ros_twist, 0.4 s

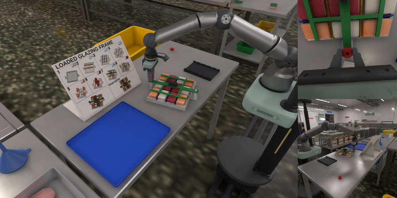R 606 385 71, -1 0 -100, -31 95 0, 27. Base. Camera -4 1151 749, 48 -59 -65, -78 -63 -1

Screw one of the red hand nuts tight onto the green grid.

twist: {linear: {x: 0.000, y: 0.000, z: -0.008}, angular: {x: 0.02, y: -0.01, z: 0.00}}
gripper: {position: 0.024}
cmd_vel: {linear: {x: 0.000, y: 0.000}, angular: {z: 0.000}}
